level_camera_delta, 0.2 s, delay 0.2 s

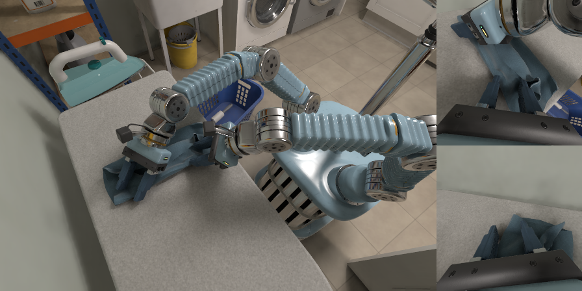R -218 524 192, -44 52 -73, -86 -2 50, 45. L -61 525 289, -73 67 14, 17 -2 98, 39. Camera 1424, -2 86 51, 100 2 0

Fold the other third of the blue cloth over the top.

R496504505501501500474 L494503502500500500486
